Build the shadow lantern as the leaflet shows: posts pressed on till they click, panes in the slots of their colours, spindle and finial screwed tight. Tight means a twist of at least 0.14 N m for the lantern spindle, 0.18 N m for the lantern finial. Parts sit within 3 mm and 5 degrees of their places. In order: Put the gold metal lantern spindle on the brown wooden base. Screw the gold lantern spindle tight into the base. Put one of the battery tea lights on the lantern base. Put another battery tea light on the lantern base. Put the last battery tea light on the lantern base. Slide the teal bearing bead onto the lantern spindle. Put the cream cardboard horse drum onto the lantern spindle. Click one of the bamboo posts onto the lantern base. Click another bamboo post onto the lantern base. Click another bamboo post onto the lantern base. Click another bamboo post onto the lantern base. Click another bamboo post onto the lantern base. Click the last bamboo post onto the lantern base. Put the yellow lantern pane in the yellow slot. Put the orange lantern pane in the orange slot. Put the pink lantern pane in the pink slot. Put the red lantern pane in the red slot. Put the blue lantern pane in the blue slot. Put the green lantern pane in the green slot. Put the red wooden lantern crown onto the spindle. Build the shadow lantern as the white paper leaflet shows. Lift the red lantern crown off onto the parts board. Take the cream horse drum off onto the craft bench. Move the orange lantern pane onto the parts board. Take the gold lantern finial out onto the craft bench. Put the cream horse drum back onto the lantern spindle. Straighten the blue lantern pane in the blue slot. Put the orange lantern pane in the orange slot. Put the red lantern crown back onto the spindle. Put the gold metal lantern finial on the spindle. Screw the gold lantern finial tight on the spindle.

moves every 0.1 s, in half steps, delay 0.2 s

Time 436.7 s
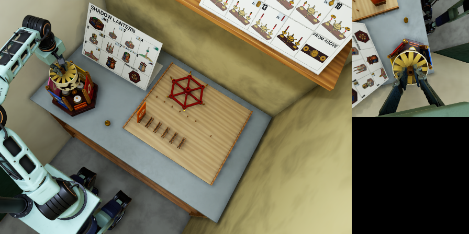C569 R409761391500600501447500415021e392678305

R500510500
R500510500
R500510500
R500510500
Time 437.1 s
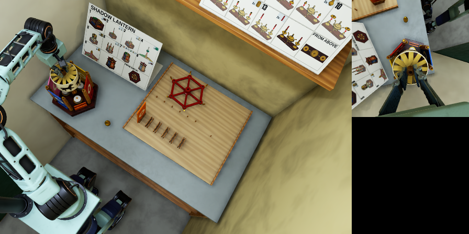C569 R409763391499600501447500415021e392679305

R500510500
R500510500
R500510500
R500508500
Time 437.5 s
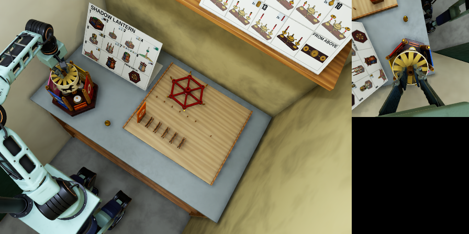C569 R409765391499600501447500415021e392679306

hold
hold
hold
R500520500
